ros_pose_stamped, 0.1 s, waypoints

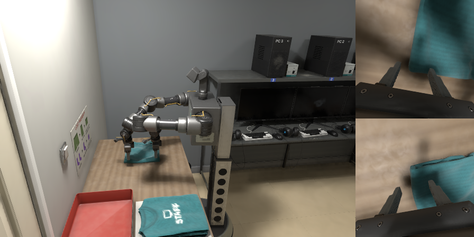R 580 11 78, 2 -14 -99, 13 -98 14, 64. L 380 -15 79, 2 -14 -99, 12 -98 14, 64. Base. Camera 271 1535 1025, -3 -92 -39, -100 3 2
right_pose: {position: {x: 0.5796, y: 0.0106, z: 0.0777}, orientation: {x: 0.995, y: 0.065, z: 0.005, w: 0.070}}
right_gripper: {position: 0.0635}
left_pose: {position: {x: 0.3804, y: -0.0152, z: 0.0794}, orientation: {x: 0.996, y: 0.062, z: 0.003, w: 0.071}}
left_gripper: {position: 0.0637}
base: {forward: 0.0000, left: 0.0000, turn_left: 0.000}

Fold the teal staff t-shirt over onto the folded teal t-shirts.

right_pose: {position: {x: 0.5791, y: 0.0118, z: 0.0462}, orientation: {x: 0.995, y: 0.068, z: 0.005, w: 0.067}}
left_pose: {position: {x: 0.3806, y: -0.0165, z: 0.0474}, orientation: {x: 0.995, y: 0.067, z: 0.006, w: 0.071}}
